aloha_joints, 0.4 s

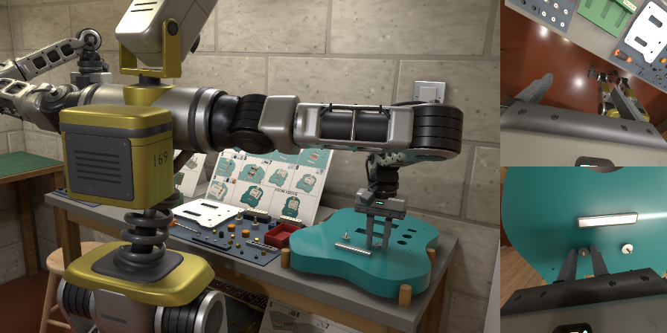R joints 48 95 -70 114 -96 69 -154, 307 -441 68, 0 0 -100, 9 100 0, 26. L joints 128 84 -97 119 -71 115 -142, 305 371 322, 0 0 -100, 0 -100 0, 110. Torso joints 475. Base. Camera -687 -487 503, 90 34 -26, 36 -93 1
[2.234, 1.471, -1.691, 2.070, -1.234, 2.005, -2.471, 1.00, 0.843, 1.650, -1.228, 1.991, -1.679, 1.199, -2.680, 0.23, 0.475, 0.000, 0.000, 0.000]

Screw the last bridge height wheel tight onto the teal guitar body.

[2.233, 1.471, -1.691, 2.070, -1.234, 2.005, -2.471, 1.00, 0.842, 1.650, -1.227, 1.991, -1.679, 1.198, -2.685, 0.00, 0.475, 0.000, 0.000, 0.000]
